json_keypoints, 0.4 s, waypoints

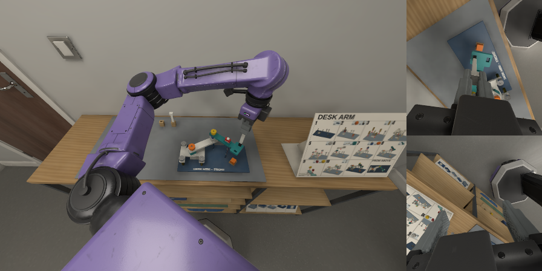R 391 -335 301, 0 0 -100, -99 10 0, 94. L 466 92 248, 0 0 -100, -100 10 0, 13. Base. Head 34 52. Camera 113 42 618, 52 34 -78, 56 -83 0
{"right": {"points": [390.7, -335.3, 421.3, 447.4, -341.4, 301.3, 334.1, -329.5, 301.3]}, "left": {"points": [465.6, 92.4, 367.8, 449.8, 94.0, 247.8, 482.4, 90.8, 247.9]}, "base": [0.0, 0.0, 0.000], "head": [0.589, 0.901]}

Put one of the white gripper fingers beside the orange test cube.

{"left": {"points": [465.8, 92.0, 332.6, 456.3, 92.9, 212.6, 476.2, 91.0, 212.7]}}
